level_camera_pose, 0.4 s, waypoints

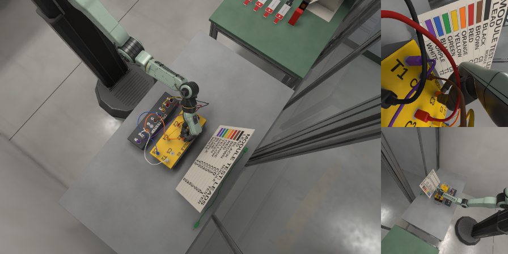R -28 1162 208, -53 73 -44, 67 4 -74, 0, tips 23 44 148, 22 70 151, 8 53 78, -14 49 70. Base. Camera 1289, 0 98 22, 100 0 0
R493790302447573456567504426000t500500500i500500500m500500500r500500500 B500500500

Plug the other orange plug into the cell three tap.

R493791302447573456567504426016t494487500i498511498m500500507r500499509
